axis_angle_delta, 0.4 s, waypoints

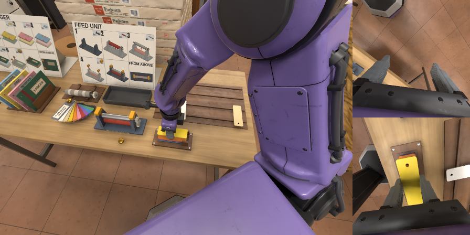R 389 -150 75, 0 1 -100, 81 -58 0, 39. L 371 416 253, 0 0 -100, 0 100 0, 94. Base. Head -27 56. Camera 113 -32 617, 50 -25 -83, -45 -89 0

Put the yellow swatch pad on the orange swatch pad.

right position: 0.0 0.1 -0.6; gripper: 3.5
left position: 0.0 0.0 0.0
base: 0.0 0.0 0.0
